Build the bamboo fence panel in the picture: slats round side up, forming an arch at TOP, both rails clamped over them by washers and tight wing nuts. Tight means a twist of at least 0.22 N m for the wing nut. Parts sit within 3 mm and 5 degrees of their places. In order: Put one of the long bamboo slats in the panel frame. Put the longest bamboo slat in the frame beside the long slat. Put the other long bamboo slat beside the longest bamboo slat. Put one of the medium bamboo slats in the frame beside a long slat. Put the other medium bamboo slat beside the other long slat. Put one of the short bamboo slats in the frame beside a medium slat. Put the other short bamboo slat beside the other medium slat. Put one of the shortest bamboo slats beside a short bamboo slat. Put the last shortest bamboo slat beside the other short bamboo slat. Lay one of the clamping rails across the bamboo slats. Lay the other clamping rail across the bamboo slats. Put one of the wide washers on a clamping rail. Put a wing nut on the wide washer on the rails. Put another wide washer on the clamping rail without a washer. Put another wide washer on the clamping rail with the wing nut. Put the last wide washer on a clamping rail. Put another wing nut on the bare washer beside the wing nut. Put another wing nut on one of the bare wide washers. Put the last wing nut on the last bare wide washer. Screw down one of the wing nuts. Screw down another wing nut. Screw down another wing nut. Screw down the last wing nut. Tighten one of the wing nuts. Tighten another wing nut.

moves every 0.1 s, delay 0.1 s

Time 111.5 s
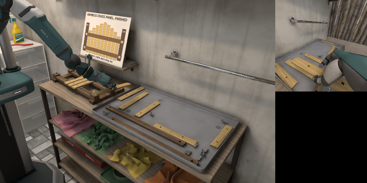C527 R462626510529582549586501448019t516524625i515571625m506545563e364517491

B453500504
B446500504
B440500504
B436500504
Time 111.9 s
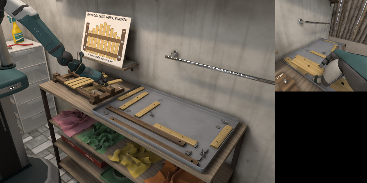C527 R448626523529582549586500449019t516524625i515571625m506545563e350517503

B431500505
R499499500 B428500505
B427499506
B426499506
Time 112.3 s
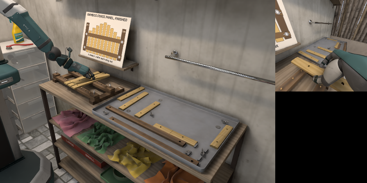C527 R426626543529582550587500450019t516524625i515571625m506545563e329517522

B427500504
B428500502
B431500504
B435500505
